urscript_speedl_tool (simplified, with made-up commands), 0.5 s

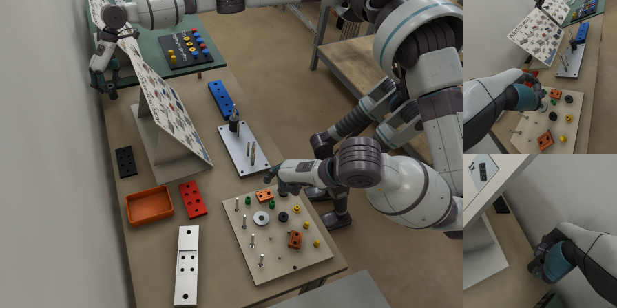R -459 802 1024, 1 100 0, -54 0 -84, 23, tips 22 35 153, 34 78 154, 9 80 154. L 163 745 491, 0 100 0, 91 0 -42, 0, tips 44 -96 117, 40 -137 149, 8 -50 80. Base. Camera 885, 0 76 65, 100 0 0

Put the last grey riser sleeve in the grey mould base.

right: speedl(in_tool([0.011, 0.017, -0.175, 0.00, 0.00, -0.10]), a=5)
right: rq_move(237)
right: set_thumb([-0.002, -0.013, 0.003])
right: set_index([0.000, 0.008, 0.003])
right: set_middle([0.000, 0.009, 0.003])
left: speedl(in_tool([0.000, 0.000, 0.000, 0.00, 0.00, 0.00]), a=5)
left: rq_move(255)
left: set_thumb([0.000, 0.000, 0.000])
left: set_index([0.000, 0.000, 0.000])
left: set_middle([0.000, 0.000, 0.000])
set_base([0.000, 0.000, 0.000])
